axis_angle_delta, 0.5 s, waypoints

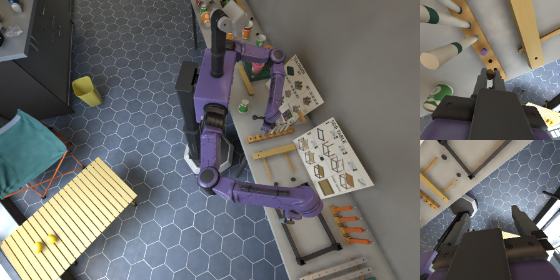R 412 -572 432, 0 0 -100, 0 -100 0, 94. L 382 -63 125, 0 0 -100, -28 -96 0, 17. Base. Camera 131 -691 1264, -7 40 -91, 99 17 0

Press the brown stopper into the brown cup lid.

right position: 0.0 0.0 0.0
left position: 0.0 0.0 1.6; rotation: 0.77 0.64 -0.05 0.3; gripper: 0.9
base: 0.0 0.0 0.0
